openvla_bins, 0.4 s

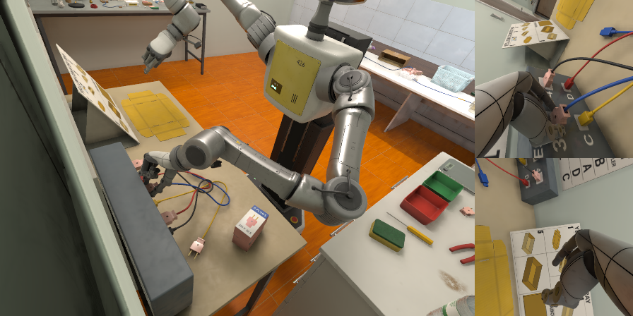R -337 -354 956, -63 42 65, -34 61 -72, 30, tips 13 19 134, 16 83 135, 7 47 80, -11 43 71. L -245 82 682, -51 81 29, 66 59 -47, 15, tips 15 -29 134, 17 -71 134, 7 -49 67, -12 -47 60. Base. Camera 686, 14 -73 -67

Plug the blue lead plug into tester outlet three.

128 128 128 128 128 128 73 128 128 128 128 128 128 128 128 128 128 128 128 131 126 129 128 128 128 1 128 128 128 128 128 128 128 128 128 128 128 128 128 128 128
